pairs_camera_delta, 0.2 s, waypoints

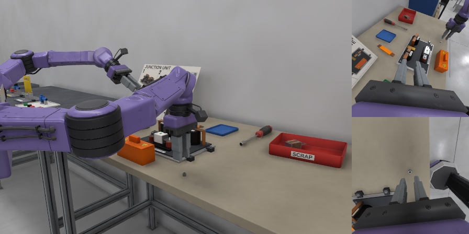R 16 109 838, 3 97 25, -67 20 -72, 22. L -169 -125 1196, 73 64 -25, -49 23 -84, 22. Base. Camera 381, -2 -97 -25

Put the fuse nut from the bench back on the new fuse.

R: position x=+2 y=+8 z=+0 rotation rx=+0.0 ry=-0.2 rz=-0.1 grip=-5 | L: position x=+0 y=+0 z=+0 | base forward=+0 left=+0 turn_left=+0.0
